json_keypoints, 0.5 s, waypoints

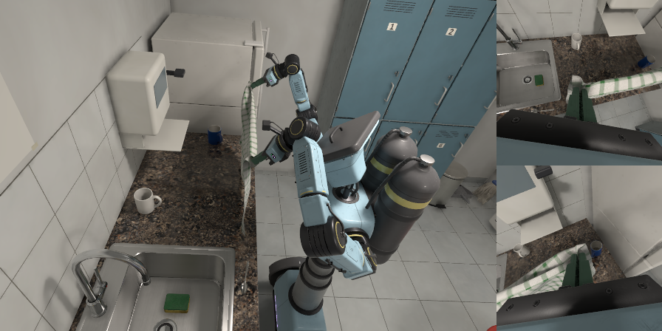R 374 -550 449, 77 -18 -62, -23 -97 1, 3. L 375 15 448, 59 -26 -77, -40 -92 0, 3. Camera 453 773 1064, -5 -76 -65, -100 0 8
{"right": {"points": [282.3, -528.3, 522.8, 376.9, -539.2, 448.8, 371.7, -561.4, 449.0]}, "left": {"points": [304.1, 46.0, 540.2, 370.1, 4.9, 448.1, 379.2, 25.8, 448.2]}}

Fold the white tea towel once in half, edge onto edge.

{"right": {"points": [346.5, -532.9, 452.6, 440.8, -538.9, 377.6, 436.2, -563.4, 377.9]}, "left": {"points": [365.9, 35.3, 470.3, 436.2, 3.0, 377.8, 442.9, 26.9, 377.9]}}
